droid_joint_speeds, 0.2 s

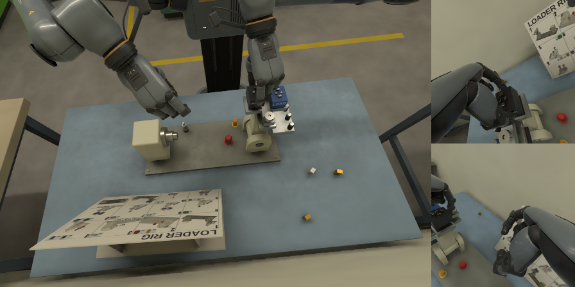R joints 93 97 -76 109 -58 55 -162, 506 -152 347, -13 35 -93, 94 34 0, 17, tips 17 23 107, 26 69 109, 6 44 75, -13 40 66. L joints 95 60 -66 135 74 -101 104, 472 38 306, 2 1 -100, -98 -22 -3, 27, tips 17 -16 123, 26 -74 125, 6 -45 63, -14 -42 57. Torso joints 556. Base. Camera 792 -74 752, -40 -1 -92, 10 99 -5

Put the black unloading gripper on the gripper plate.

[0.00, 0.00, 0.00, 0.00, 0.00, 0.00, 0.00, 0.83, 0.000, 0.000, 0.000, 0.000, 0.000, 0.000, 0.000, 0.000, 0.000, 0.000, 0.000, 0.000, -0.03, 0.01, -0.02, 0.02, -0.04, 0.05, -0.05, 0.88, 0.000, 0.000, 0.000, 0.000, 0.000, 0.000, 0.000, 0.000, 0.000, 0.000, 0.000, 0.000, 0.000, 0.000, 0.000, 0.00]
